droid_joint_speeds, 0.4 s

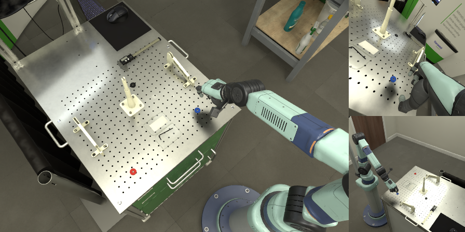R joints -28 6 -38 115 21 26 -26, 492 -37 65, 0 0 -100, 100 0 0, 38, tips 16 10 115, 16 82 114, 6 44 74, -10 40 66, -21 39 60. Camera 246 349 914, 31 -27 -91, -66 -76 1

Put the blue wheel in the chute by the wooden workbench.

[0.07, 0.20, 0.14, -0.02, 0.26, -0.15, -0.14, 0.73, 0.003, 0.016, -0.008, 0.003, -0.017, -0.008, 0.000, 0.000, 0.000, 0.000, 0.000, 0.000, 0.000, 0.000, 0.000]
